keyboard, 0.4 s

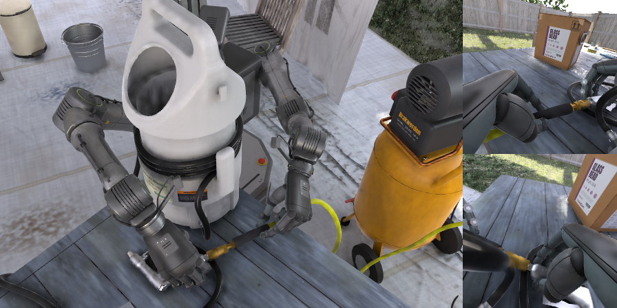R -74 852 464, 29 93 25, 52 7 -85, 23, tips 9 30 147, 24 71 149, 4 71 148, -15 70 144, -33 69 129. L 78 838 546, -64 71 -28, -31 9 95, 4, tips 16 -40 147, 19 -70 149, 8 -53 74, -12 -51 67, -26 -49 60. Camera 1667, 0 72 69, 100 0 0

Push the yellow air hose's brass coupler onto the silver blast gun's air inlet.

R> x15 L> r2 x4
